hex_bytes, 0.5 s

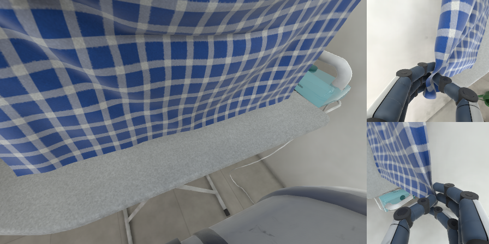R 320 -46 343, -30 62 72, -24 -78 57, 0, tips 0 6 141, 23 18 145, 0 23 147, -23 -1 143. L -200 -47 125, -31 62 72, 23 79 -57, 0, tips 0 17 142, 23 8 143, 0 0 147, -23 -6 144. Camera 1262, 0 75 66, 100 0 0

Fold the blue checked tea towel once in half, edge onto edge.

7F864BB288F58187F8FFF8008008008008008008008008008008008007F69CEB216FA7FD7FFFFD800800800800800800800800800800800800
